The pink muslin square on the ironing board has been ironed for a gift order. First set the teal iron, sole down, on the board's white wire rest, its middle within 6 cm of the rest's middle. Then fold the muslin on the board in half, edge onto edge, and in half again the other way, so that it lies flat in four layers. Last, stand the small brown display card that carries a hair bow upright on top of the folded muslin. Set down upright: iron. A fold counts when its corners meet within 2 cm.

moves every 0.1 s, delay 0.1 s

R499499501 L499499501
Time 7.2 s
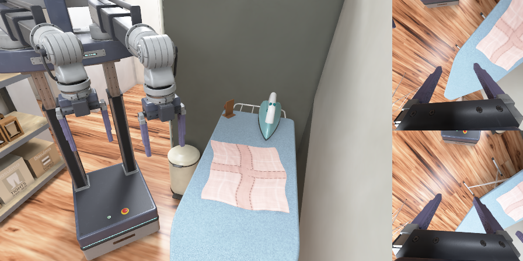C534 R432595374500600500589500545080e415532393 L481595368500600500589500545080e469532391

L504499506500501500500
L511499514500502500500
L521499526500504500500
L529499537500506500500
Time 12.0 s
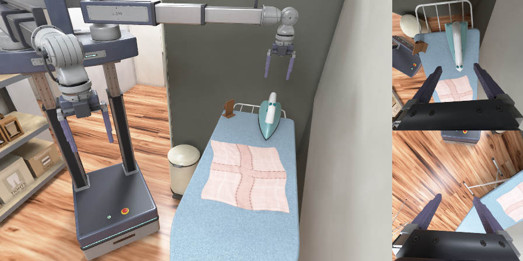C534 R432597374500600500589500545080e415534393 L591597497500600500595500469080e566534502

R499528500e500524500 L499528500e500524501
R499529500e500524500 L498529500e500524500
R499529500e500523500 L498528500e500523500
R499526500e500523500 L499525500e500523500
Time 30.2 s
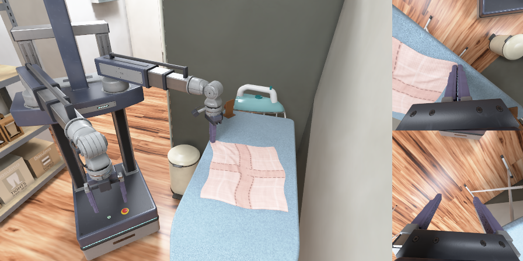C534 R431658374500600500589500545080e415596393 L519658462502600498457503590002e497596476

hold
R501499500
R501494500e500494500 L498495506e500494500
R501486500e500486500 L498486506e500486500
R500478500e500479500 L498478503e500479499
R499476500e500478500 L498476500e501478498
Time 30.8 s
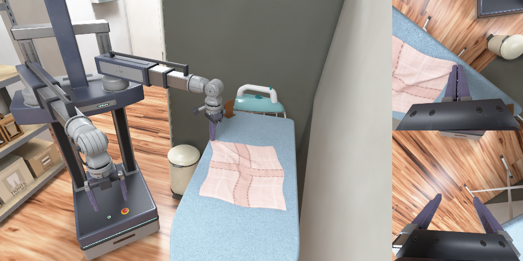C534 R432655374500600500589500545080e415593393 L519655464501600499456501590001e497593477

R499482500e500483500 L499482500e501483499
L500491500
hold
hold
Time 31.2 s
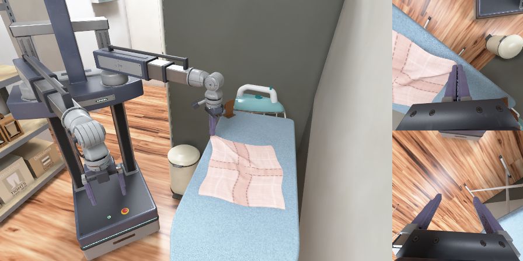C534 R432649374500600500589500545080e415587393 L519649464500600500457500590001e497587476

hold
L500498499
L503498492
L507498483
R499499500 L513499473
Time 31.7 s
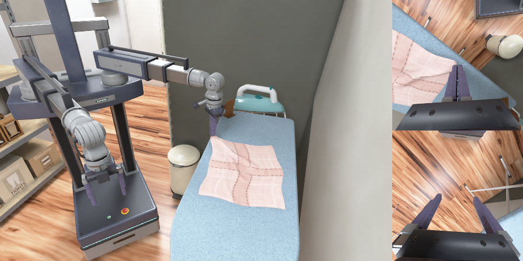C534 R432649374500600500589500545080e415587393 L519649463500600500456500590001e498587475

L517499465
L519499461
L518499461
L518499462
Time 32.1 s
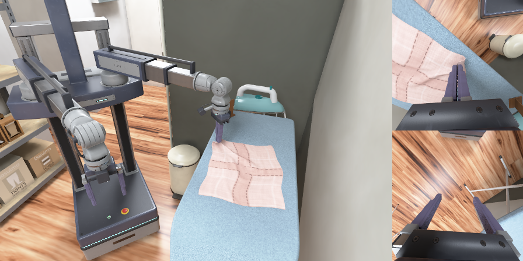C534 R432649374500600500589500545080e415587393 L526649449500600500457500590001e505587463

L519498460
L519499460
L518499461
L518498461
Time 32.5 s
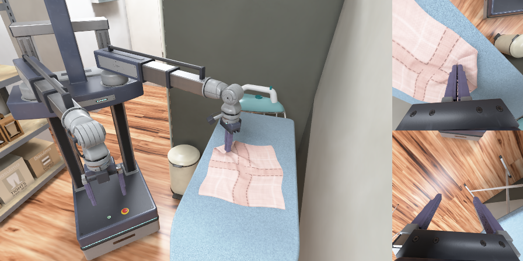C534 R432649374500600500589500545080e415587393 L534650433500600500457500590001e513587448

L519498461
L519498461
L519498461
L517498461
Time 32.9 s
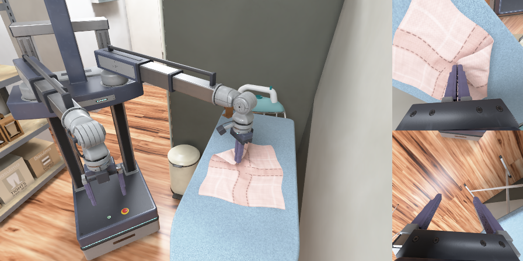C534 R432649374500600500589500545080e415587393 L542650417500600500456500590001e522587432

L516498461500502500500
L511498462500507500500
L504498465499512500500
L495498472499516499500
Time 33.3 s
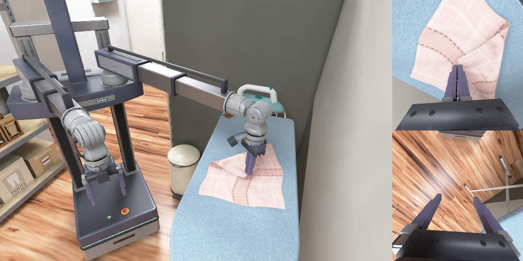C534 R432649374500600500589500545080e415587393 L548650401500600501460499592001e529587417

L489498480500519499500
L484498484500520500500
L482498486500520500500
L481498487500520500500
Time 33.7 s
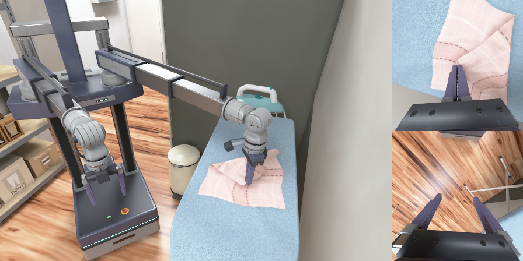C534 R432649374500600500589500545080e415587393 L545650391500600500484500599001e526587408

L480498488500520500500
L478498489500520500500
L477498491500520500500
L475498492500520500500
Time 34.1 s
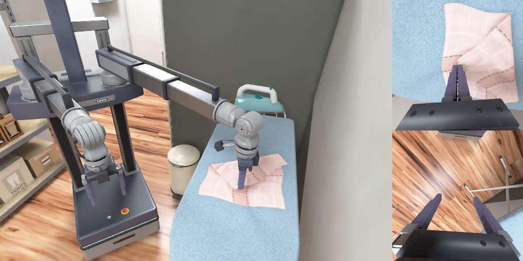C534 R432649374500600500589500545080e415587393 L537650386500600500512500599001e519587404

L475498493500520500500
L474498495500520500500
L474498497500520500500
L473498499500519500500
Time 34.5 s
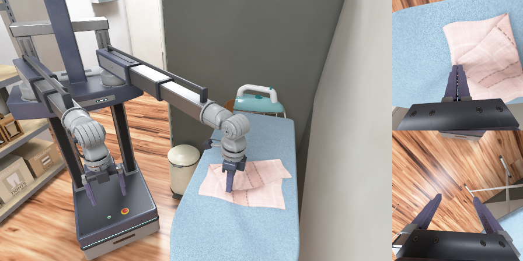C534 R432649374500600500589500545080e415587393 L527650383501600500540500591001e510587402

L472498500500519500500
L475498502500517501500
L480498503500515501500
L485498502500511500500
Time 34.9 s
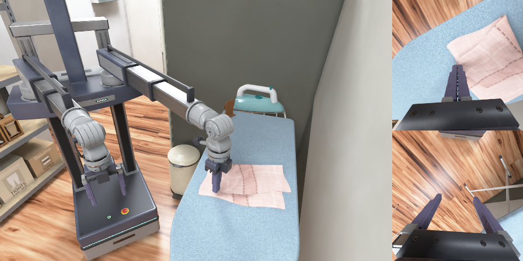C534 R432649374500600500589500545080e415587393 L516650383500600500563500578001e500587402

L488498502500508500500
hold
hold
hold
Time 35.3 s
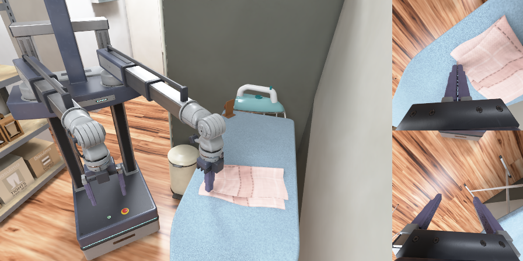C534 R432649374500600500589500545080e415587393 L511649383500600500572500569001e496587403

hold
L491498505
L483498509
L481498509500499500500
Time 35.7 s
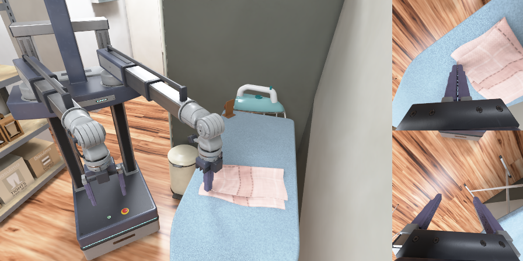C534 R432650374500600500589500545080e415587393 L509650384500600500572500570001e495587404

L486498507
L492499504
hold
hold
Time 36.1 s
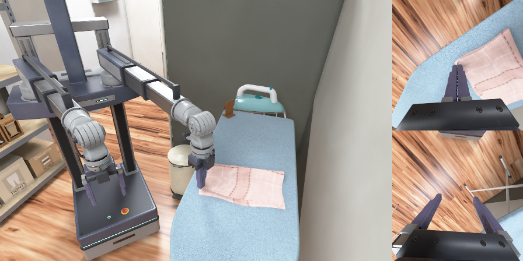C534 R432649374500600500589500545080e415587393 L505649387500600500571500570001e490587407

hold
hold
hold
L500498501
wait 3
R499501500 L499501500
R499508500e500509500 L499507500e499509501
R500515500e500516500 L499515500e499516501
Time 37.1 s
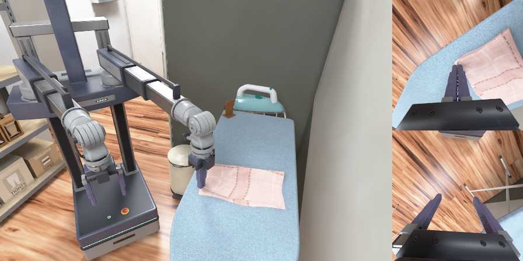C534 R432650374500600500589500545080e415587393 L505650387500600500571500570001e490587407

R500519501e500520500 L500519501e499520501
R500516501e500517500 L500516501e499517501
hold
hold
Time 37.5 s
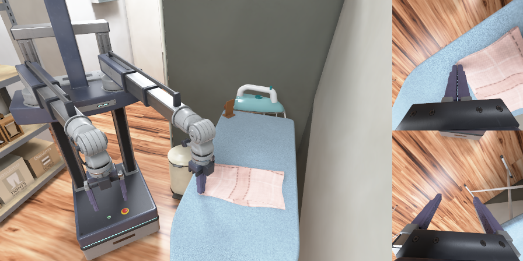C534 R432657374500600500589500545080e415594393 L505657387500600500571500570001e490594407

R499498500 L499498500
hold
hold
L499499501500500499527
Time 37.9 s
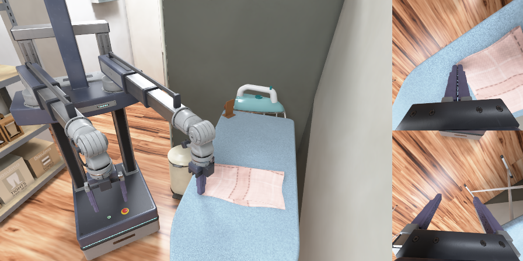C534 R432657374500600500589500545080e415594393 L505657387500600500571500570001e490594407

hold
hold
L500499500
hold
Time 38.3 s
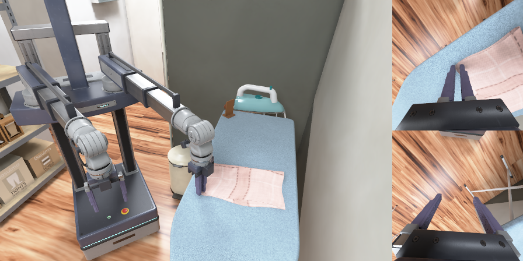C534 R432657374500600500589500545080e415594393 L505657387501600500571499570015e489594407

hold
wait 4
L499499500
L498499499
L497499498
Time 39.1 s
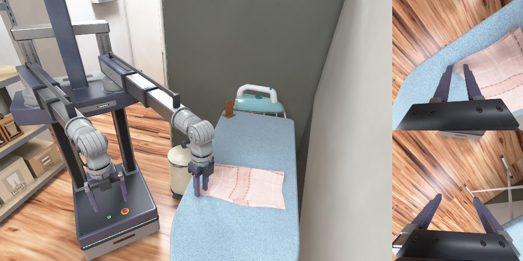C534 R432657374500600500589500545080e415594393 L505657387501600500571499570028e490594407

L495499497
L494499496
L494499494
L493499493
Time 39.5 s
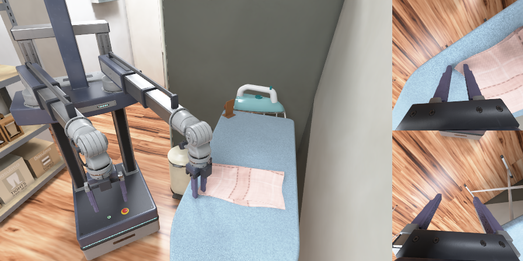C534 R432657374500600500589500545080e415594393 L503657385501600500571499570028e488594405

L492499493
L491499493
L491499492
L492499493
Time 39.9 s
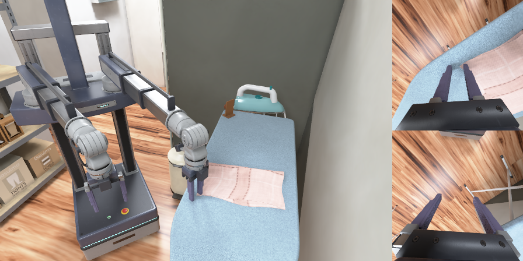C534 R432657374500600500589500545080e415594393 L500657382501600501571499570028e486594403

L494499495
L496499497
hold
hold
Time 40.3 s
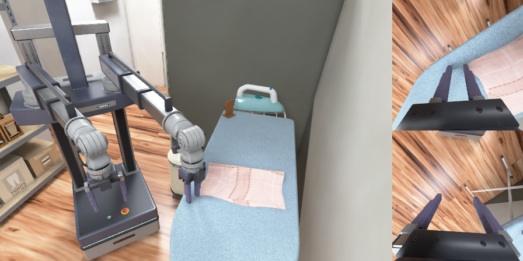C534 R432657374500600500589500545080e415594393 L498657380501600501571499570028e484594401

hold
R499496501 L499496501
R499490501e500491500 L499490500e501491501
R500481501e500483500 L499481500e501483501
R500475500e500478500 L499475500e501478501
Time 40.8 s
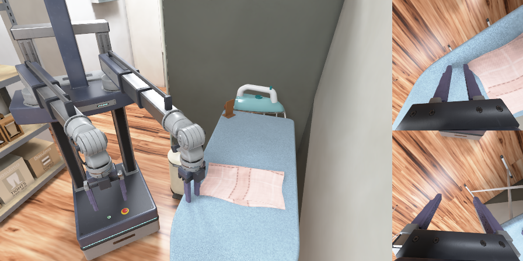C534 R431655374500600500589500545080e415593393 L498655380501600500571499570028e483593401

R500475500e500476500 L499475501e501476501
R499480500e500481500 L500480501e501481501
R499489501e500490500 L500489501e501490501
hold
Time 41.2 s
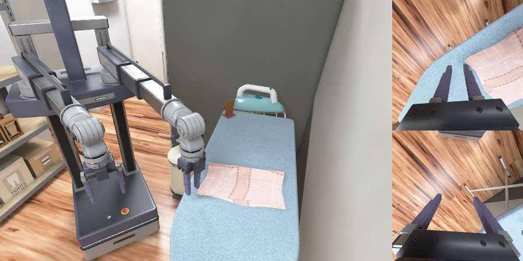C534 R432646374500600500589500545080e415583393 L498646380501600500571499570028e484583401

L499499500
hold
hold
hold
L509498504499502500500
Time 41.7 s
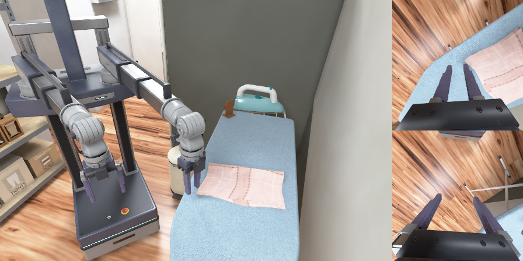C534 R432646374500600500589500545080e415583393 L498646380501600500571499570028e483583401

L520498508498503500500
L534498514498505500500
L543498517498507499500
L548498519498508499500
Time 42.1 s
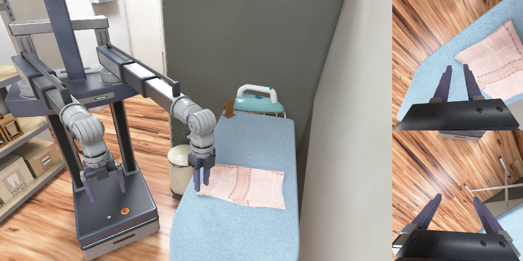C534 R432646374500600500589500545080e415583393 L508646384501600498575501566028e490583404

L548498519498508499500
L548498518498508499500
L548498518498508498500
L547498518498507498500
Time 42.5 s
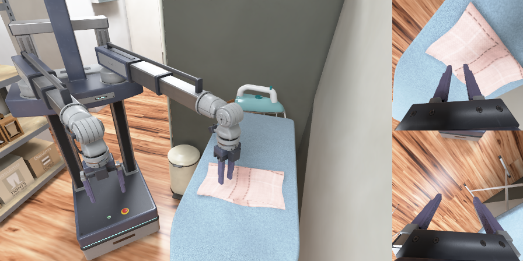C534 R432646374500600500589500545080e415583393 L528646391501600495582502557028e508583412

L547498519498507498500
L548498519498508498500
L548498518498508498500
L547498518498508499500
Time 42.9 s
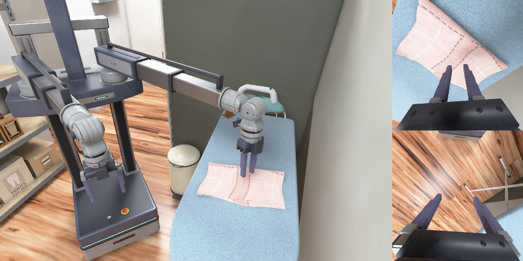C534 R432646374500600500589500545080e415583393 L548646398503600492588501548028e525583419

L547498519498508498500
L548497519498507498500
L547497518498507498500
L541497516498507498500
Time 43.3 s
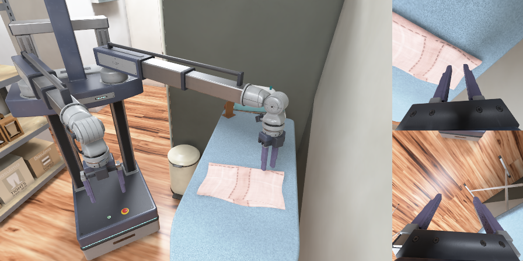C534 R432646374500600500589500545080e415583393 L568646406504599489592501538028e543583427

L534497513498506498500
L525497510499504499500
L517498507500502499500
L509498504500501499500
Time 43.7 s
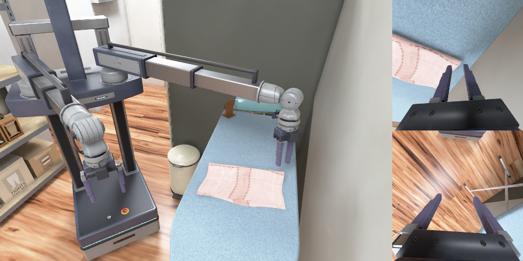C534 R432646374500600500589500545080e415583393 L581646411504599486595500531028e556583432

hold
hold
hold
hold
L499498498
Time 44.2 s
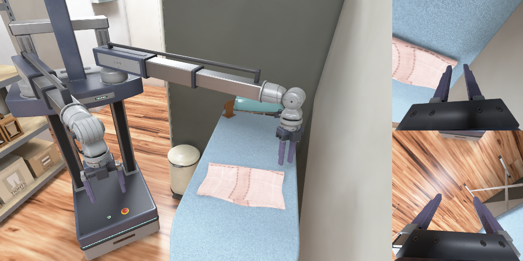C534 R432646374500600500589500545080e415583393 L583646411505599486595500531028e558583433

L499498496499500500500
L499498496
hold
L499498500
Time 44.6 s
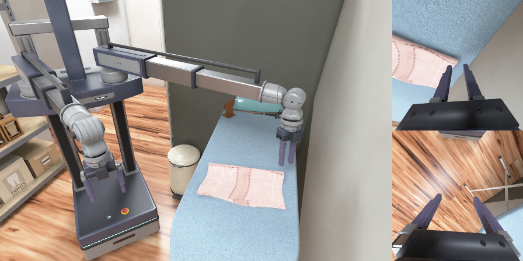C534 R432646374500600500589500545080e415583393 L583646410505599485595500531028e558583433

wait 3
R499499500
R499504500e500505500 L499503500e500505500
R499512500e500513500 L499511500e500513500
R499521500e500520500 L499520500e500520500
R499524500e500523500 L499524500e500523499
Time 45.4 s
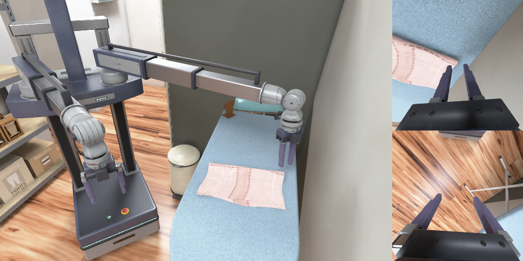C534 R432648374500600500589500545080e415586393 L583648410505599485595500531028e558586433

R499523500e500524500 L499522500e500524500
R499517500e500519500 L499517500e499519501
R499508501
hold
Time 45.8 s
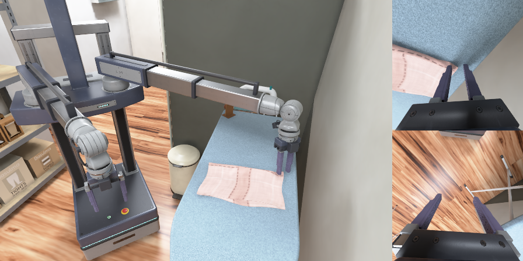C534 R432658374500600500589500545080e415595393 L583657410505599485595500531028e558595432

hold
hold
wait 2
R499500500 L499499500
R499501500 L499500500
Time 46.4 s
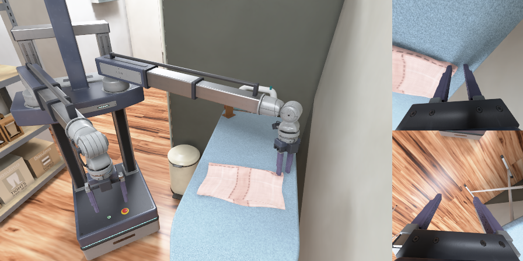C534 R432658374500600500589500545080e415595393 L583657410505599485595500531028e559595432

hold
hold
hold
L499499500500500499472
